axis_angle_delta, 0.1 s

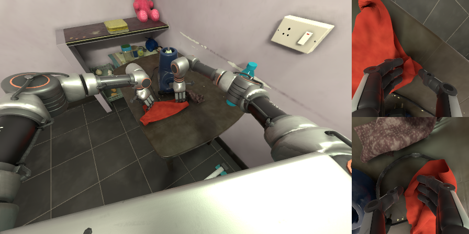R 687 -158 26, 1 0 -100, -100 0 -1, 30, tips 0 -25 145, 23 22 147, 0 23 147, -23 22 146. L 669 65 29, 1 -1 -100, 64 77 0, 32, tips 0 26 145, 23 -25 146, 0 -24 147, -23 -24 147. Base. Head -12 53. Camera 122 -16 596, 58 -13 -80, -21 -98 0

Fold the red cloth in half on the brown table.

right position: 0.0 0.0 0.4; rotation: -0.18 -0.92 0.35 0.1; gripper: 3.1; thumb: 0.0 0.0 0.0; index: 0.0 0.0 0.0; middle: 0.0 0.0 0.0; ring: 0.0 0.0 0.0
left position: 0.0 0.0 0.4; gripper: 3.3; thumb: 0.0 0.0 0.0; index: 0.0 0.0 0.0; middle: 0.0 -0.1 0.0; ring: 0.0 0.0 0.0
base: 0.0 0.0 0.0
